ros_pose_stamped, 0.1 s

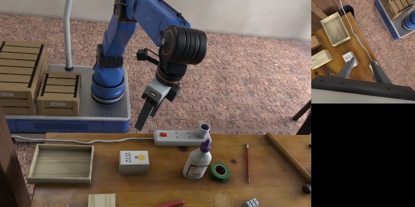R 359 -866 142, -18 5 -98, 60 80 -7, 66. Camera 219 -1416 726, 20 71 -67, 98 -13 16
pose: {position: {x: 0.3589, y: -0.8660, z: 0.1424}, orientation: {x: -0.319, y: -0.943, z: 0.005, w: 0.094}}
gripper: {position: 0.0656}

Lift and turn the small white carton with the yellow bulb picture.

pose: {position: {x: 0.3542, y: -0.8869, z: 0.1299}, orientation: {x: -0.215, y: -0.964, z: 0.012, w: 0.154}}
